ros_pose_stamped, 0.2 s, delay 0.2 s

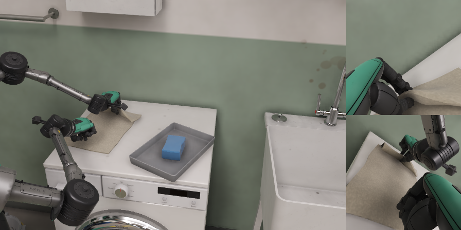R 494 124 31, 30 16 -94, 83 44 34, 0, tips 21 44 80, 17 48 125, 6 44 74, -10 40 66, -23 39 60. L 714 275 32, 37 35 -86, -63 -59 -50, 2, tips 16 -28 124, 23 -45 124, 6 -44 124, -10 -43 56, -22 -42 51. Camera 83 -991 788, 52 70 -49, 81 -58 3
right_pose: {position: {x: 0.4940, y: 0.1245, z: 0.0315}, orientation: {x: 0.509, y: 0.843, z: 0.148, w: 0.091}}
right_gripper: {position: 0.0000}
right_thumb: {thumb_x: 0.0210, thumb_y: 0.0443, thumb_z: 0.0803}
right_index: {index_x: 0.0173, index_y: 0.0479, index_z: 0.1245}
right_middle: {middle_x: 0.0064, middle_y: 0.0438, middle_z: 0.0744}
right_ring: {ring_x: -0.0101, ring_y: 0.0400, ring_z: 0.0662}
right_little: {little_x: -0.0227, little_y: 0.0388, little_z: 0.0598}
left_pose: {position: {x: 0.7143, y: 0.2745, z: 0.0320}, orientation: {x: -0.885, y: 0.384, z: -0.104, w: 0.240}}
left_gripper: {position: 0.0020}
left_thumb: {thumb_x: 0.0165, thumb_y: -0.0275, thumb_z: 0.1237}
left_index: {index_x: 0.0235, index_y: -0.0454, index_z: 0.1241}
left_middle: {middle_x: 0.0061, middle_y: -0.0436, middle_z: 0.1236}
left_ring: {ring_x: -0.0103, ring_y: -0.0430, ring_z: 0.0561}
left_little: {little_x: -0.0219, little_y: -0.0417, little_z: 0.0506}

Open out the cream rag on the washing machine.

right_pose: {position: {x: 0.4944, y: 0.1246, z: 0.0233}, orientation: {x: 0.510, y: 0.843, z: 0.149, w: 0.091}}
right_thumb: {thumb_x: 0.0212, thumb_y: 0.0444, thumb_z: 0.0803}
right_index: {index_x: 0.0170, index_y: 0.0486, index_z: 0.1249}
right_middle: {middle_x: 0.0064, middle_y: 0.0435, middle_z: 0.0748}
right_ring: {ring_x: -0.0100, ring_y: 0.0399, ring_z: 0.0665}
right_little: {little_x: -0.0224, little_y: 0.0386, little_z: 0.0604}
left_pose: {position: {x: 0.7143, y: 0.2744, z: 0.0320}, orientation: {x: -0.885, y: 0.384, z: -0.104, w: 0.240}}
left_gripper: {position: 0.0000}
left_thumb: {thumb_x: 0.0197, thumb_y: -0.0645, thumb_z: 0.1077}
left_index: {index_x: 0.0169, index_y: -0.0296, index_z: 0.1157}
left_middle: {middle_x: 0.0033, middle_y: -0.0299, middle_z: 0.1141}
left_ring: {ring_x: -0.0104, ring_y: -0.0433, ring_z: 0.0560}
left_little: {little_x: -0.0212, little_y: -0.0409, little_z: 0.0512}
